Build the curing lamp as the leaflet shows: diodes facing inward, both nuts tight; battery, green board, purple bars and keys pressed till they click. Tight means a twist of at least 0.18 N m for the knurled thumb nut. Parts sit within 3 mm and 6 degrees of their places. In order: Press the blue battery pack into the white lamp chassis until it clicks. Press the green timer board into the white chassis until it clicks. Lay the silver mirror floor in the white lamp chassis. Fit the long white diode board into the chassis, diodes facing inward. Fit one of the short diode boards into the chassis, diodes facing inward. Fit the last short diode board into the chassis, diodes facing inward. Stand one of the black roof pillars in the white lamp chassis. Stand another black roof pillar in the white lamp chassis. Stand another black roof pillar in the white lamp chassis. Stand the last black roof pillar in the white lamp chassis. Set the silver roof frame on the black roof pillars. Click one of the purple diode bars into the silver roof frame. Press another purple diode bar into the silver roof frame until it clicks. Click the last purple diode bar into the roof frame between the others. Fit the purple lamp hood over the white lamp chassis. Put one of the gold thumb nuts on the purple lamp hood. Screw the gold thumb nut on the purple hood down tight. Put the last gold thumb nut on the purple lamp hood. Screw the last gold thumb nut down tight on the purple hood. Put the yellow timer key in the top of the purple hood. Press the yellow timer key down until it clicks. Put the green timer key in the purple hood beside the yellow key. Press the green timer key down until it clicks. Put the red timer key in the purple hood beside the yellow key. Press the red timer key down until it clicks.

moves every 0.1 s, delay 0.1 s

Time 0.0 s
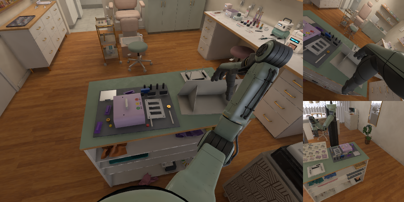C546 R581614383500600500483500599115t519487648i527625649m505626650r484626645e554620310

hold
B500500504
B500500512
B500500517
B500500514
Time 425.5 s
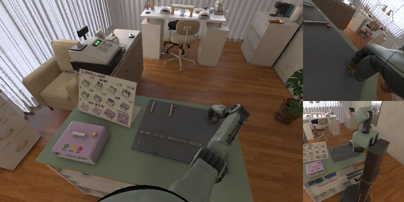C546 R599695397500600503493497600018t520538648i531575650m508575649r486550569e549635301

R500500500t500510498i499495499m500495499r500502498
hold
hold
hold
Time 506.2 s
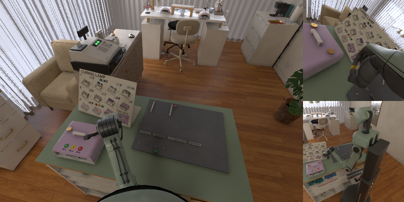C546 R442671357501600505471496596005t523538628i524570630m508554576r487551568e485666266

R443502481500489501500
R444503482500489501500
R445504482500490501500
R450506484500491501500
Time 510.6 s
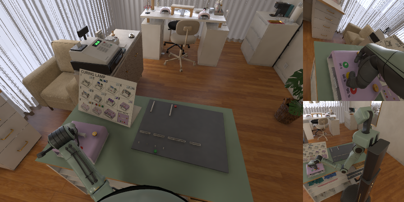C546 R393681348498600505445495583023t522527627i522586630m508552590r487548580e470662270

R500496500
R500490500
R501487500
R501491500
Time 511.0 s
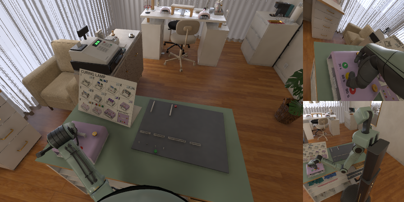C546 R393678347498600505445495583023t522527629i522586630m508552590r487548580e470662270

Rt500500499
hold
hold
R503495500500499500500
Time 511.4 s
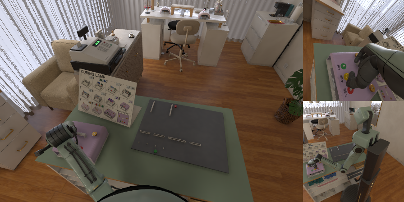C546 R393676348498600505445495583023t522527628i522586630m508552590r487548580e469662270

R508490500
R519488500500498500500
R530490499499496500500
R541491499499494500500
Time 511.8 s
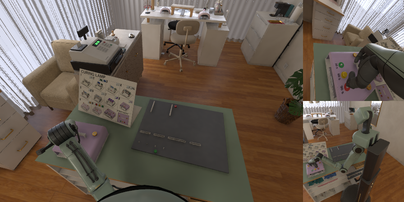C546 R399672348498600505443495582023t522527628i522586630m508552590r487548580e473663270

R551494499499493500500
R558498499499492499500
R562501499499492499500
R563503499498492499500
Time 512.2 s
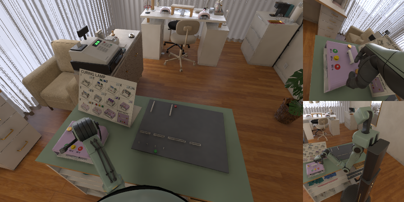C546 R422670347497600504434495575023t522527628i522586630m508552590r487548580e485666266

R563505499498491499500
R562506499499491499500
R561507499499492498500
R560509499498493498500
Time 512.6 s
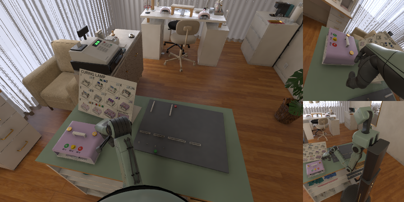C546 R449672347497600503425496566023t522527628i522586630m508552590r487548580e494668262

R560511499499492498500
R560515499499492498500
R560517499498492498500
R559520499498492498500
